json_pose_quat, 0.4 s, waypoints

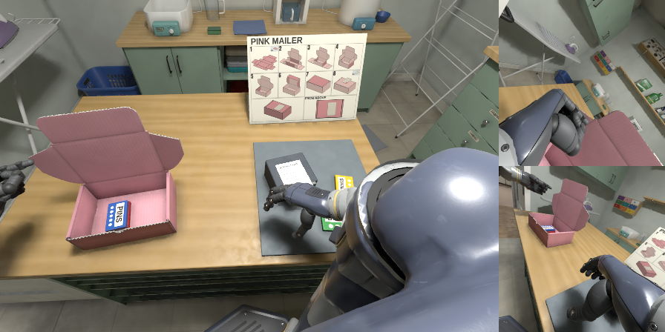R 255 -230 964, 12 34 -93, 97 18 19, 73, tips 15 3 125, 21 91 126, 4 91 125, -13 91 122, -27 92 108. L 611 197 1077, 40 -91 -6, -91 -41 12, 0, tips 21 -44 80, 17 -47 124, 6 -44 74, -10 -40 66, -23 -39 60. Base. Head -32 52. Camera 96 -39 1470, 52 -33 -79, -53 -85 0
{"right": {"position": [0.255, -0.230, 0.964], "rotation": [0.062, -0.619, -0.764, -0.172], "gripper": 0.073, "thumb": [0.015, 0.003, 0.125], "index": [0.021, 0.091, 0.126], "middle": [0.004, 0.091, 0.125], "ring": [-0.013, 0.091, 0.122], "little": [-0.027, 0.092, 0.108]}, "left": {"position": [0.611, 0.197, 1.077], "rotation": [0.408, 0.633, -0.360, 0.550], "gripper": 0.000, "thumb": [0.021, -0.044, 0.080], "index": [0.017, -0.047, 0.124], "middle": [0.006, -0.044, 0.074], "ring": [-0.010, -0.040, 0.066], "little": [-0.023, -0.039, 0.060]}, "base": [0.000, 0.000, 0.000], "head": [-0.560, 0.906]}

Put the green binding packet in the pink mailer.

{"right": {"position": [0.204, -0.296, 0.951], "rotation": [0.065, -0.739, -0.646, -0.180], "gripper": 0.074, "thumb": [0.015, 0.002, 0.125], "ring": [-0.013, 0.092, 0.122], "little": [-0.027, 0.093, 0.108]}, "left": {"position": [0.610, 0.197, 1.077], "thumb": [0.021, -0.045, 0.081], "index": [0.017, -0.048, 0.124], "middle": [0.006, -0.044, 0.075]}, "head": [-0.559, 0.906]}
